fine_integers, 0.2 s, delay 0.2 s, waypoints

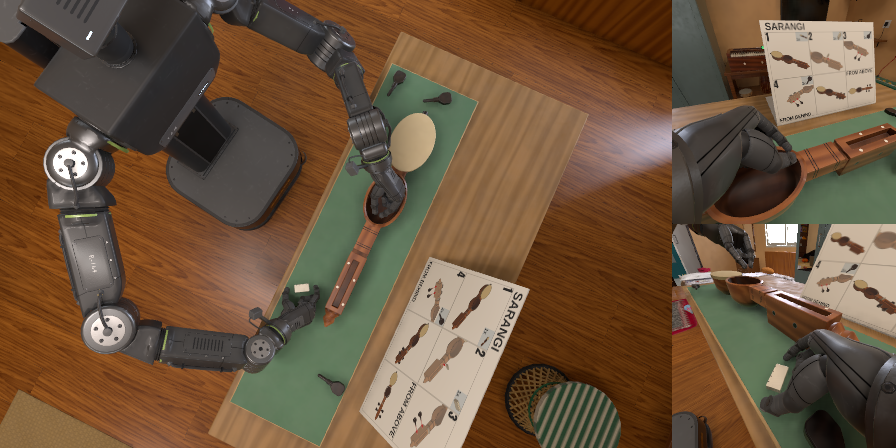R 532 -207 22, -40 49 -77, 78 63 0, 39, tips 14 4 104, 13 74 105, 5 37 61, -8 33 53, -18 33 48. L 588 48 123, 9 -64 -77, -99 -14 0, 0, tips 13 -32 104, 14 -47 105, 5 -37 63, -8 -34 55, -18 -33 50. Base. Camera 578 -95 1095, -6 7 -100, 84 55 -1
53235,-20707,2173,-10782,-22526,-3834,3911,1382,391,10431,1281,7439,10479,505,3684,6082,-807,3328,5256,-1770,3305,4769,58755,4764,12276,19522,-17021,7091,0,1269,-3176,10429,1353,-4718,10532,520,-3660,6255,-826,-3386,5540,-1784,-3293,4991,0,0,0

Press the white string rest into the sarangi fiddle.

53142,-20795,2029,-10791,-22532,-3799,4032,1228,340,10430,1283,7191,10533,505,3689,6202,-805,3367,5486,-1769,3314,4903,58739,4763,12239,19549,-16985,7160,66,1279,-3152,10435,1347,-4728,10533,520,-3661,6266,-833,-3396,5517,-1761,-3297,5000,0,-1,-1
